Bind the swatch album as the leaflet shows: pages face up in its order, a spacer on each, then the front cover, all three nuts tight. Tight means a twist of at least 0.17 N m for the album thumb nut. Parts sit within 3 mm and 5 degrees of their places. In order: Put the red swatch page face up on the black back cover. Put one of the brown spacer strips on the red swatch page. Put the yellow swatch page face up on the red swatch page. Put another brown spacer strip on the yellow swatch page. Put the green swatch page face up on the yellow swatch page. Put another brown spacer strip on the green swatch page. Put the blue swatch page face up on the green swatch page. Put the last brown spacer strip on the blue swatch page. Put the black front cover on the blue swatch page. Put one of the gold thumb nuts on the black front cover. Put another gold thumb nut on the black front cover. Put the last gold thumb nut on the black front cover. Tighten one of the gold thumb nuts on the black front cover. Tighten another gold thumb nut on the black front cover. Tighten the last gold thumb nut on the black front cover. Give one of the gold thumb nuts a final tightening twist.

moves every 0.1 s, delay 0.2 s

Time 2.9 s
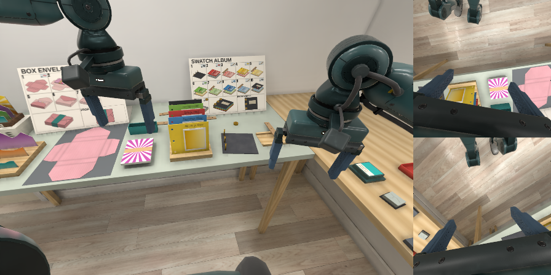C538 R550569312501600500403501524110e610545277 L454556332499600501403499524110e395494286 E513538

hold
B503500502
B512499509
B524497517
B536495526
B546495534
B555495540
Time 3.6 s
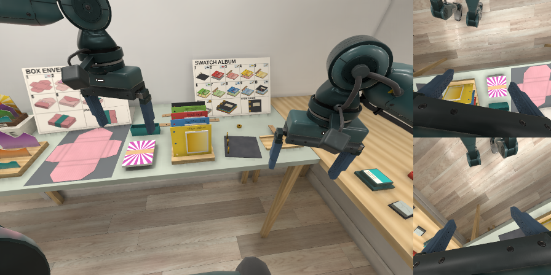C538 R550569313501600500403501524110e610545274 L455556332500600501403499524110e396494286 E513538

B561494544
B565494547
B568494550
B568494550
B565494548
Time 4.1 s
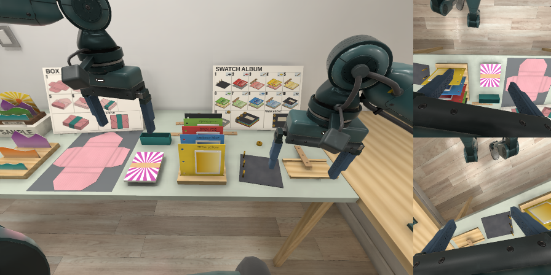C538 R550569313501600500403501524110e610545277 L454556332499600501403499524110e395494286 E513538

B561494545
B553495539
B545496533
B533496524
B522497517
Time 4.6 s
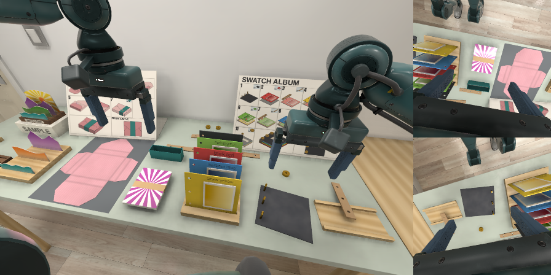C538 R550569312501600500403501524110e609545273 L454556332499600501403499524110e395494285 E513538

B511498508
hold
hold
hold
hold
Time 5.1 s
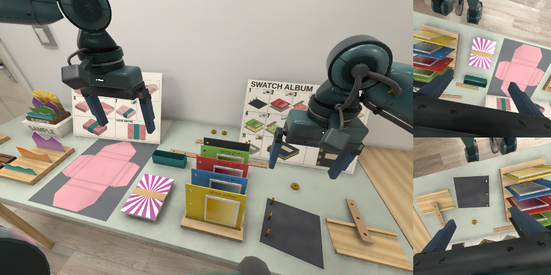C538 R550569312501600500403501524110e610545277 L454556332499600501403499524110e396494286 E513538

hold
E495502
E475509
E448519
E429526
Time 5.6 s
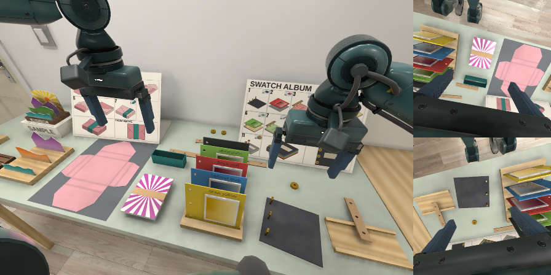C538 R550569313501600500403501523110e609545278 L454556331499600501403499523110e395494286 E513539

E432525
hold
hold
hold
hold
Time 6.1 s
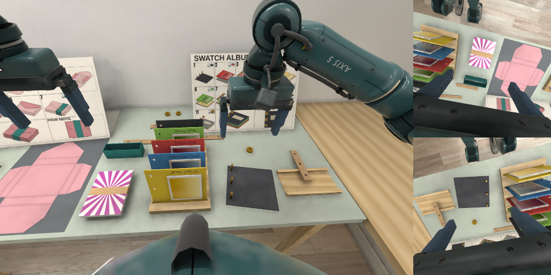C545 R523567325501600500400501494110e590543309 L426553315499600501400499493110e383492254 E496545

hold
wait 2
R499502500498503501500e503495499 L497507502501500500500
R497505501495507503460e508491497 L494515503503500500500
R496510503489514507460e513491494 L488528506507500501500
R494515504485521510460e516494492 L484540509510500501500
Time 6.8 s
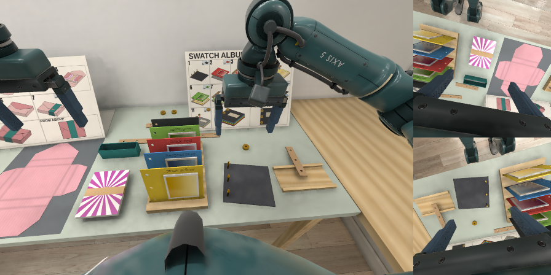C545 R522568326499600497400499497108e591540310 L424556315499600503400499492110e382493253 E495545

R493519505481527513460e516504491 L479551513512500501500
R490521506478531515460 L476557515513500501500
R489521508477532516460 L477553515513500501500
R490521509477532516464 L481546512512500501500
R490521510476532516500e513533485 L486533509509500501500
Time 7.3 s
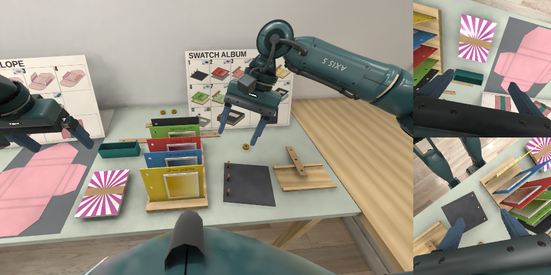C545 R519576328472592473410485541068e597542306 L415579321498598520400499492110e375503251 E495545

R489520510477532515500 L492520506505500500500
R489519511477532515500 L496509503
R490519512477532515500 L499503501501500500500
R490517513478531516500
R489517512479529518500
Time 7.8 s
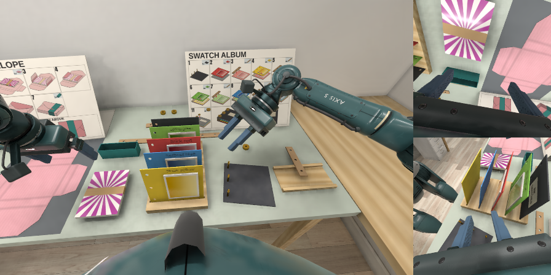C545 R513587334431565468453493588036e603558298 L409592324498595531400500492110e371510250 E495545

R485513509482523521500
R481510505486517524500
R477505502491511526500
R478501500496507526500
R483499499499504520500
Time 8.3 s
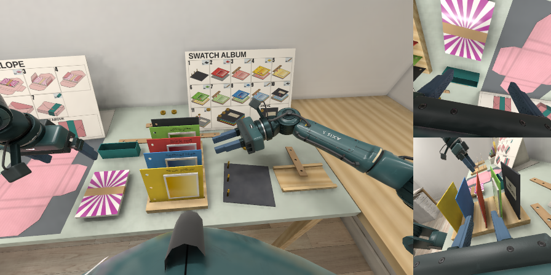C545 R505595338403521488492516598036e605577286 L409591324497595531400500492110e371511250 E495545

R490500499500502512500
R496499499500501506500
hold
hold
R499500500
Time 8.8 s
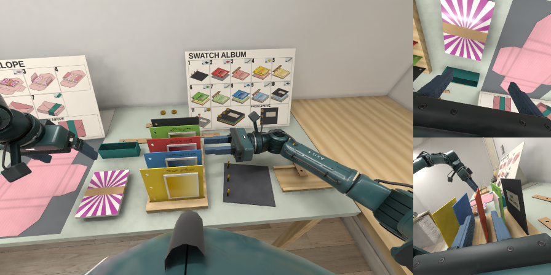C545 R500595338400500492492515599036e599586282 L409591324497595531400500492110e371510250 E495545

hold
R495500496501500500500
R490501493503500500484
R483500493
R480500495502499500500
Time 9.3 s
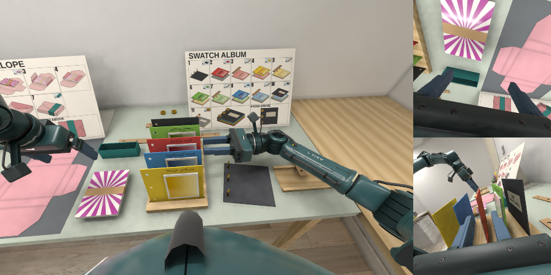C545 R498595336400500492492513599034e599587282 L409591324497595531400500492110e371510250 E495545

R482499497
R487500499
R494500500
hold
R500500500
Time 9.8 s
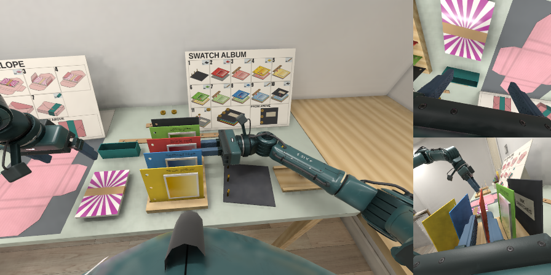C545 R490595335400500491491512599020e595588284 L409591324497595531400500492110e371510250 E495545

R500500499500500500480
hold
hold
hold
hold
hold
